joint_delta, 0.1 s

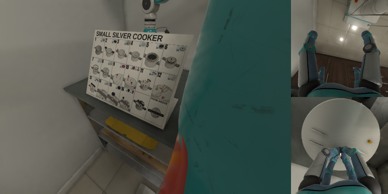R joints 79 93 -106 83 108 -61 -74, 404 -611 142, 1 -3 -100, 30 95 -2, 1, tips 0 -7 123, 7 0 123, 0 8 122, -7 0 123. L joints 62 82 -70 139 -97 79 -48, 301 297 159, 0 0 -100, -50 -87 0, 126, tips 0 73 123, 73 0 123, 0 -73 123, -73 0 123. Torso joints 509. Base. Head -60 38. Camera 119 -75 295, 39 -68 -62, -87 -50 0

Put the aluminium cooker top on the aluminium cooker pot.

R500499500499500500500499t500500500i499499500m500499500r501499500 B500500500 E501500
